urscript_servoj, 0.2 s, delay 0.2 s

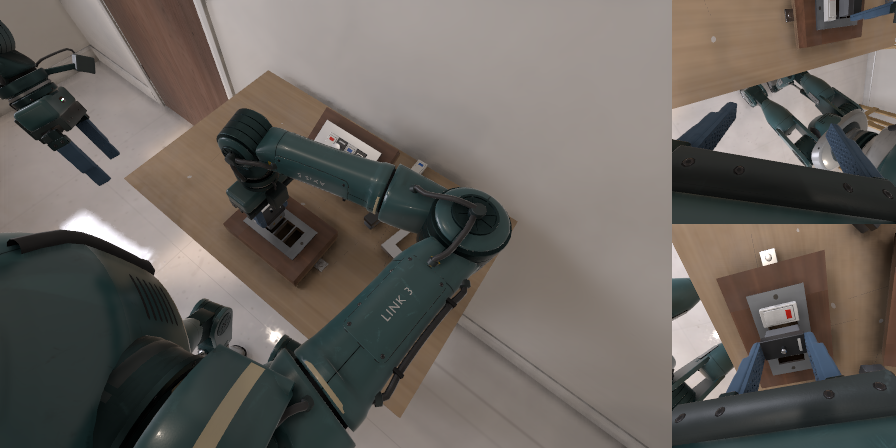R joints 87 26 -91 115 -93 89 14, 361 -45 102, 0 0 -100, 97 -25 0, 49. L joints 84 83 -75 131 -59 82 -170, 290 230 189, -14 -48 -87, -57 -68 47, 110. Torso joints 396. Base. Camera 139 -267 647, 41 16 -90, 40 -92 2
servoj([1.5261, 0.4477, -1.5953, 2.0073, -1.6282, 1.5479, 0.2453]) # right
rq_move(142) # right
servoj([1.4697, 1.4570, -1.3176, 2.2833, -1.0319, 1.4248, -2.9696]) # left
rq_move(0) # left
set_torso([0.396])
set_base([0.000, 0.000, 0.0000])

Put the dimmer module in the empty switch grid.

servoj([1.5161, 0.4531, -1.5996, 2.0083, -1.6410, 1.5346, 0.2381]) # right
rq_move(165) # right
